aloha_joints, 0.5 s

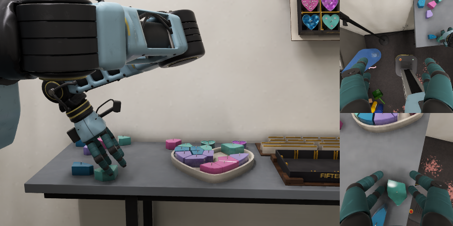R joints 90 28 -110 107 -111 97 60, 443 -163 892, 18 -46 -87, -93 -38 1, 52, tips 19 -34 131, 19 35 131, -19 34 131, -19 -34 131. L joints 128 60 -78 125 -58 110 -18, 323 201 1214, 20 0 -98, 0 -100 0, 112, tips 19 66 131, 19 -66 131, -19 -66 131, -19 66 131. Torso joints 704. Base. Camera -357 -456 1197, 96 18 -22, 19 -98 -1
[2.229, 1.053, -1.354, 2.186, -1.004, 1.915, -0.315, 1.00, 0.019, 0.066, 0.131, 0.019, -0.066, 0.131, -0.019, -0.066, 0.131, -0.019, 0.066, 0.131, 1.578, 0.482, -1.916, 1.871, -1.933, 1.696, 1.046, 0.47, 0.019, -0.034, 0.131, 0.019, 0.035, 0.131, -0.019, 0.034, 0.131, -0.019, -0.034, 0.131, 0.704, 0.000, 0.000, 0.000]

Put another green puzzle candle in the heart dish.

[2.229, 1.053, -1.354, 2.187, -1.003, 1.915, -0.315, 1.00, 0.019, 0.066, 0.131, 0.019, -0.066, 0.131, -0.019, -0.066, 0.131, -0.019, 0.066, 0.131, 1.567, 0.481, -1.924, 1.867, -1.946, 1.685, 1.050, 0.47, 0.019, -0.034, 0.131, 0.019, 0.035, 0.131, -0.019, 0.026, 0.131, -0.019, -0.027, 0.131, 0.704, 0.000, 0.000, 0.000]
